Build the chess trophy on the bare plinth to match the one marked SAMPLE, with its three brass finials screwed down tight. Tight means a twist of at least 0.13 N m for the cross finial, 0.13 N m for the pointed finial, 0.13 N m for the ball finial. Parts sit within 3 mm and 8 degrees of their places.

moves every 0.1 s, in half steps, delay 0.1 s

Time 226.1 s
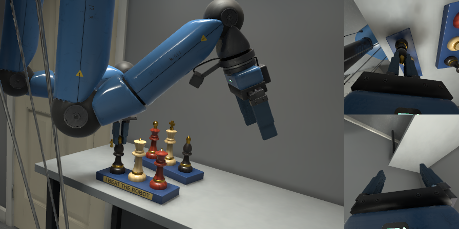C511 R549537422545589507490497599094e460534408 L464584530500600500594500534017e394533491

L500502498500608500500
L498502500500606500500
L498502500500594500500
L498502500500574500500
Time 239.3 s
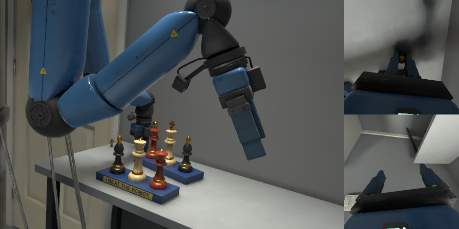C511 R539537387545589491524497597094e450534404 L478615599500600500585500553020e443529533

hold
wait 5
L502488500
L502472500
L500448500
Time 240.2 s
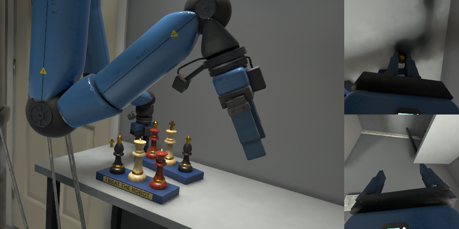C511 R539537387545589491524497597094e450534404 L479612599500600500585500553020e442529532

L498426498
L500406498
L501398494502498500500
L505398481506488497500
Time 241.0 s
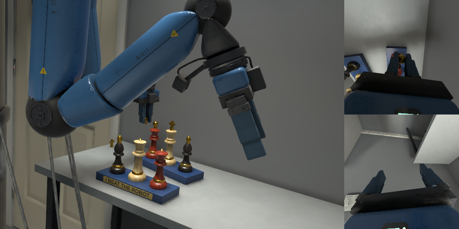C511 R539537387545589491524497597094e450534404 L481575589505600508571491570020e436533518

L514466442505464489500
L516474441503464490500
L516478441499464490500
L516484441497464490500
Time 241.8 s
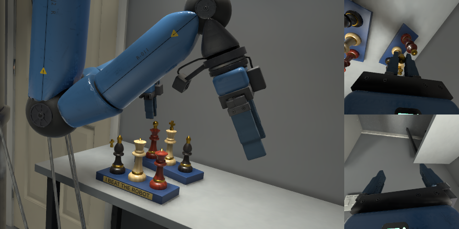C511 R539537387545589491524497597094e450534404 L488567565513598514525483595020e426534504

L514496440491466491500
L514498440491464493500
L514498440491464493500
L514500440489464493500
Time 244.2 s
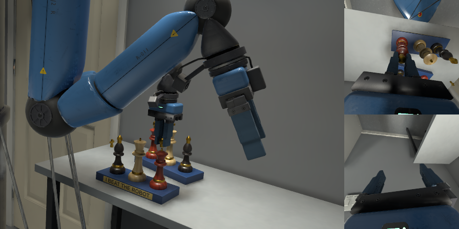C511 R539537387545589491524497597094e450534404 L500575506500600500418500558020e422534507

L501502504
L499502506
L499502504
L500504502
L500506502
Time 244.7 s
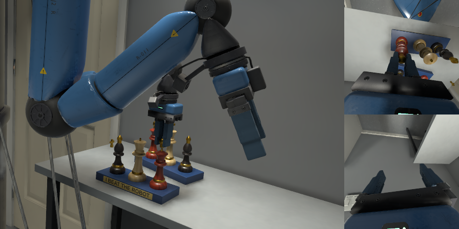C511 R539537387545589491524497597094e450534404 L500575507500600500418500558020e421534507

L500506500
L500506500
L500506500
hold
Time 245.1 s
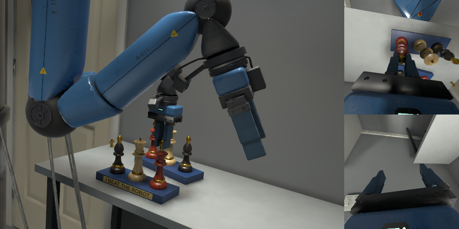C511 R539537387545589491524497597094e450534404 L500577507500600500418500558020e421534507

hold
hold
L500502500
L500506500
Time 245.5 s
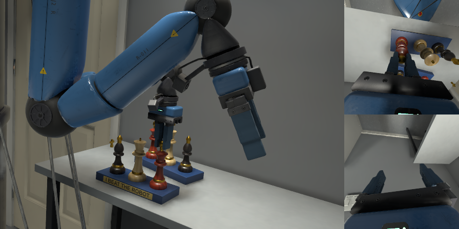C511 R539537387545589491524497597094e450534404 L500577507500600500418500558020e421534507

L500506500
L500506500
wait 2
L500504500
L500502500500504500500
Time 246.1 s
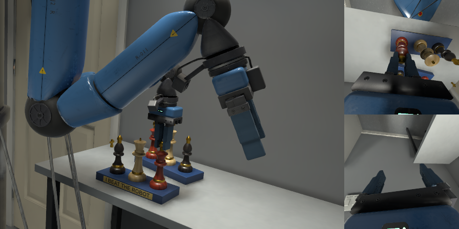C511 R539537387545589492524497597094e450534404 L500578507500600500418500558020e421534507

L500500500500528500500
L500500500500558500500
L500500500500584500500
L500500500500600500500
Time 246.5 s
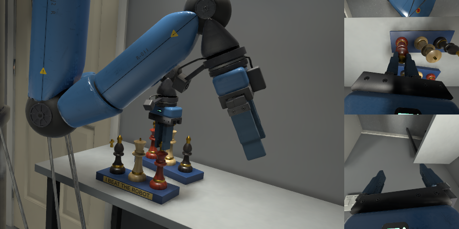C511 R539537387545589491524497597094e450534404 L500578507501600500439500580020e421534507

L500500500500606500500
L500500500500608500500
L500500500500608500500
L500500500500608500500
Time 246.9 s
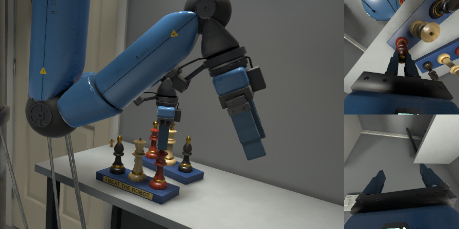C511 R539537387545589491524497597094e450534404 L500578507500600500506500600020e421534507

L500500500500608500500
L500500500500608500500
L500500500500608500500
L500500500500608500500
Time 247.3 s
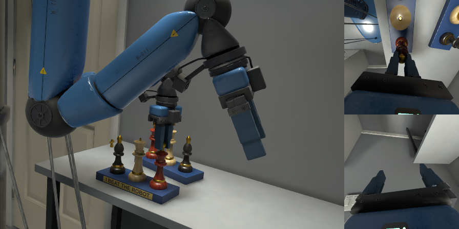C511 R539537387545589491524497597094e450534404 L500578507500600500583500555020e421534507

L500502500500608500500
L500502500500606500500
L500502500500608500500
L500502500500608500500
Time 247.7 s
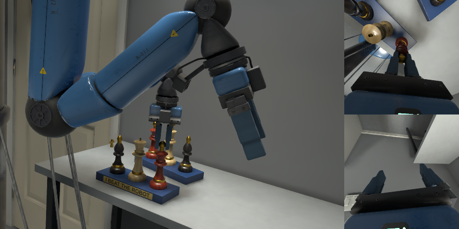C511 R539537387545589491524497597094e450534404 L500578507500600500597500477020e422534507

L500502500500608500500
L500502500500604500500
L500502500500592500500
L500502500500574500514
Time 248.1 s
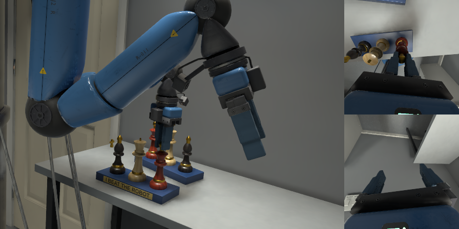C511 R539537387545589491524497597094e450534404 L500578507500600500551500414020e422534507

L500502500500546500500
L500502500500520500500
hold
hold
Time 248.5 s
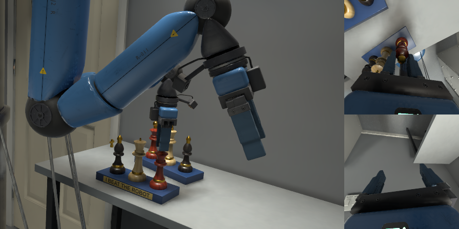C511 R539537387545589491524497597094e450534404 L500578507500600500524500403034e421534507

hold
hold
L500498500500470500500
L500498500500438500500
L500500500500414500500
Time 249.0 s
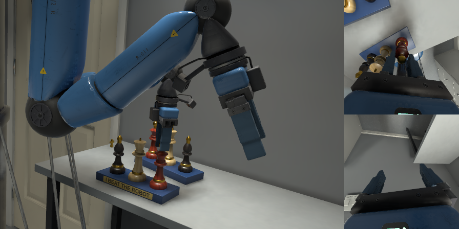C511 R539537387545589491524497597094e450534404 L500578507500600500539500408034e421534507

L500500500500400500500
L500500500500392500500
L500500500500390500500
L498500500500392500500
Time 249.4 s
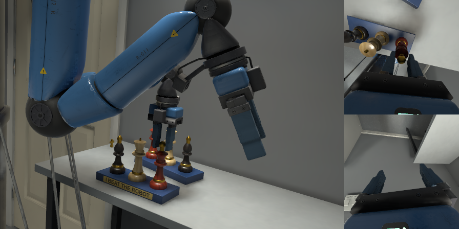C511 R539537387545589491524497597094e450534404 L500578507500600500596500471034e421534507

L498500500500392500500
L500498500500392500500
L500498500500392500500
L500500500500390500500
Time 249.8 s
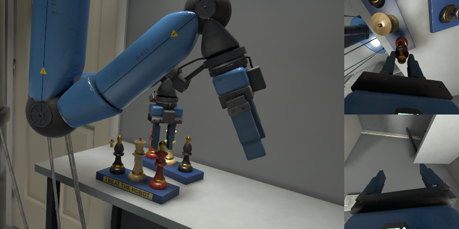C511 R539537387545589491524497597094e450534404 L500578507500600500591500541034e421534507

L500500500500390500500
L500500500500392500500
L500500500500392500500
L500500500500392502500
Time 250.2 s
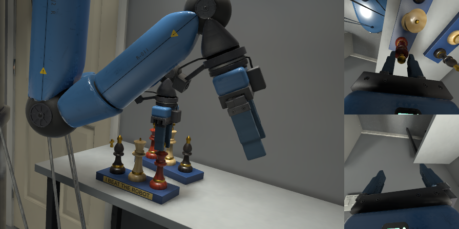C511 R539537387545589491524497597094e450534404 L500578507501600500521500598034e421534507

L500500500500392500500
L500500500500392500500
L500500500500392500500
L500498500500390500500
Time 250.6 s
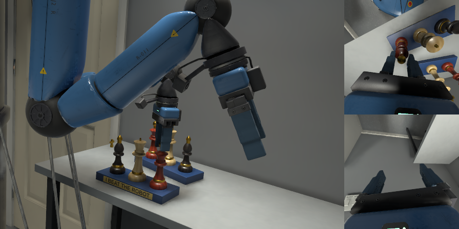C511 R539537387545589491524497597094e450534404 L500578507500600500451500587034e421534507

L500498498500392500500
L500500500500392500500
L500500500500392500500
L500500500500390500500
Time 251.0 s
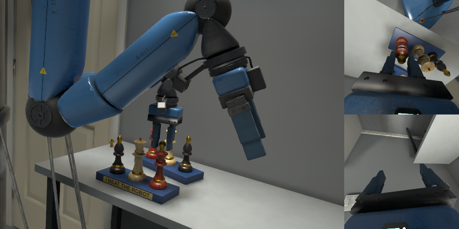C511 R539537387545589491524497597094e450534404 L500578507500600500403500522034e421534507

L500500500500394500500
L498500500500408500500
L498498500500426500500
L500498500500458500500
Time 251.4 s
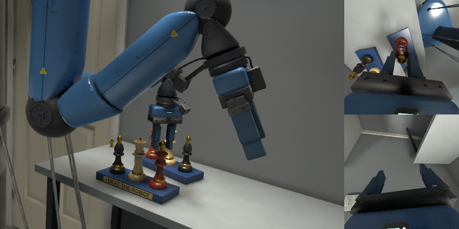C511 R539537387545589491524497597094e450534404 L500578507499600500416500445034e421534507

hold
hold
L500500500500500498466
hold
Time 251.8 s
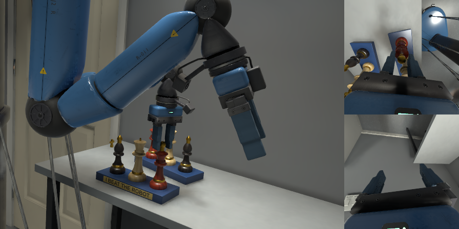C511 R539537387545589491524497597094e450534404 L500578507500600500420500441034e422534507

hold
hold
hold
hold
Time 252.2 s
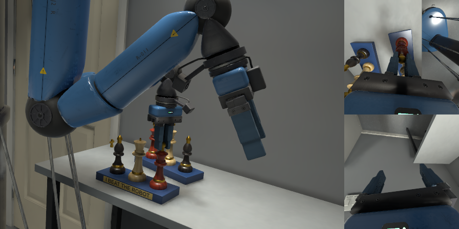C511 R539537387545589491524497597094e450534404 L500578507500600500420500440020e421534507

L500500500500506500500
L500500500500530500500
L500500500500558500500
L500500500500584500500
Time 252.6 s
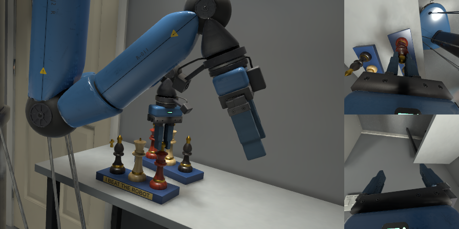C511 R539537387545589491524497597094e450534404 L500578507500600500408500460020e421534507

L500500500500600500500
L500500500500606500500
L500500500500608500500
L500500500500608500500
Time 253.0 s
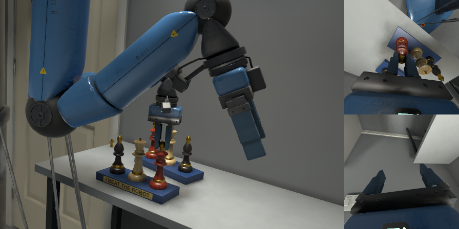C511 R539537387545589491524497597094e450534404 L500578507500600500407500537020e421534507

L500500500500608500500
L500500500500608500500
L500500500500608500500
L500500500500608500500
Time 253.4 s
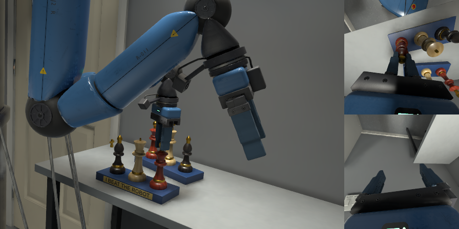C511 R539537387545589491524497597094e450534404 L500578507500600500464500593020e421534507

L500500500500608500500
L500500500500608500500
L500500500500608500500
L500500500500608500500
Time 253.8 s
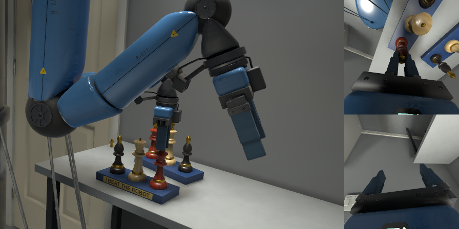C511 R539537387545589491524497597094e450534404 L500578507500600500535500594020e421534507

L500500500500608500500
L500500500500608500500
L500500500498608500500
L500500500498610500500
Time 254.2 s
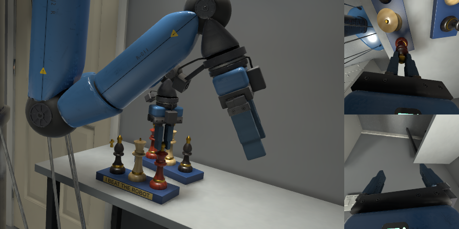C511 R539537387545589491524497597094e450534404 L500578507500600500596500528020e421534507

L500500500500608500500
L500500500500608500500
L500500500500608500500
L500500500500608500500
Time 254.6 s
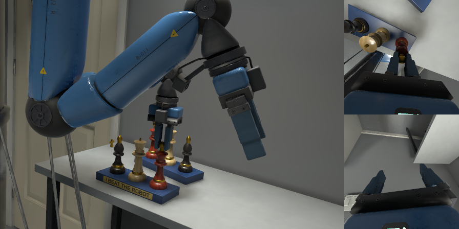C511 R539537387545589491524497597094e450534404 L500578507500600500590500457020e421534507

L500500500500604500500
L500500500500592500500
L500500500500574500514
L500500500500544500500
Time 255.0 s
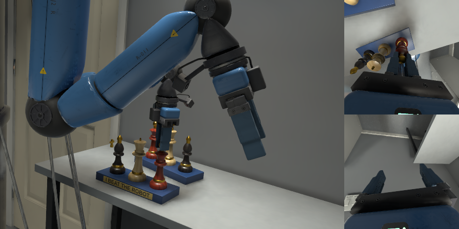C511 R539537387545589491524497597094e450534404 L500578507500600500533500406020e421534507

L500500500500520500500
hold
hold
hold
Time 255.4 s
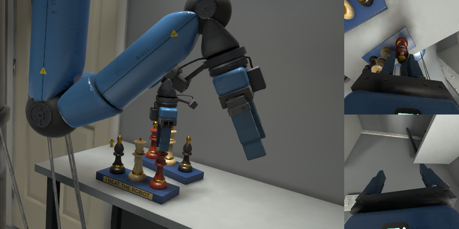C511 R539537387545589491524497597094e450534404 L500578507500600500524500403034e421534507

hold
L500500500500470500500
L500500500500438500500
L500500500500414500500
L500500500500400500500
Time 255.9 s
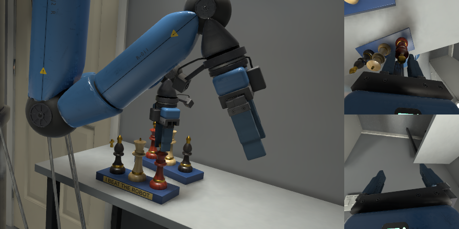C511 R539537387545589491524497597094e450534404 L500578507500600500561500421034e421534507

L500500500500392500500
L498500500500390500500
L498500500500392500500
L500498500500392500500
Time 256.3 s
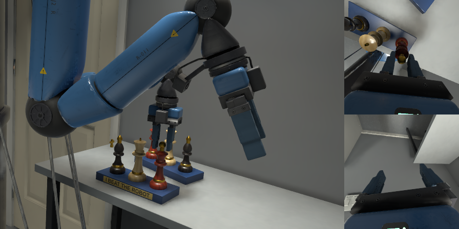C511 R539537387545589491524497597094e450534404 L500578507500600500600500491034e421534507

L500498500500392500500
L500500500500392500500
L500500500500392500500
L500500500500390500500
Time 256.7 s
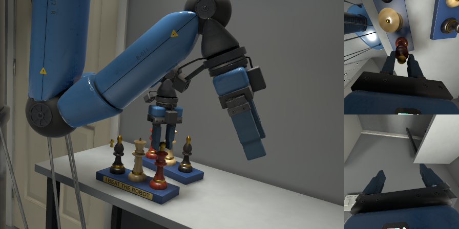C511 R539537387545589491524497597094e450534404 L500578507500600500574500567034e421534507

L500500500500390500500
L500500500500392500500
L500500500500392500500
L500500500500392500500
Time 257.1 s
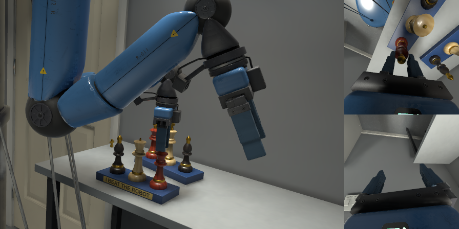C511 R539537387545589491524497597094e450534404 L500578507500600500511500599034e421534507

L500498500500392500500
L500498500500390500500
L500500500500390500500
L500500500500392500500
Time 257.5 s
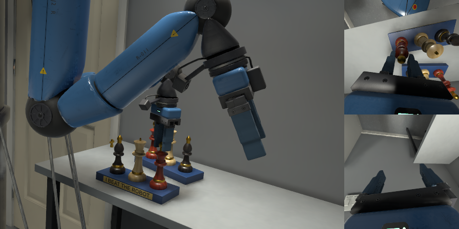C511 R539537387545589491524497597094e450534404 L500578507500600500426500567034e421534507

L500500500500392500500
L500500498500392500500
L500500498500392500500
L500498500500394500500
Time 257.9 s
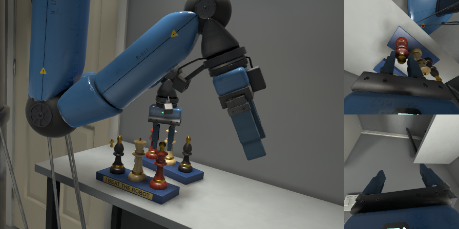C511 R539537387545589491524497597094e450534404 L500578507500600500400500491034e421534507

L498498500500408500500
L498500500500428500500
L500500500500458500500
hold
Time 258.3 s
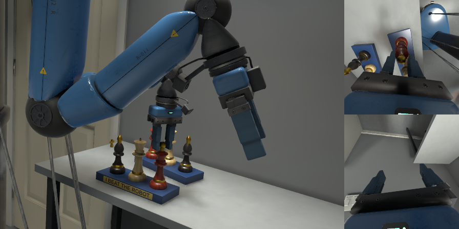C511 R539537387545589491524497597094e450534404 L500578507500600500419500441034e421534507

L500500500500498498500
L500500500500500498466
hold
hold
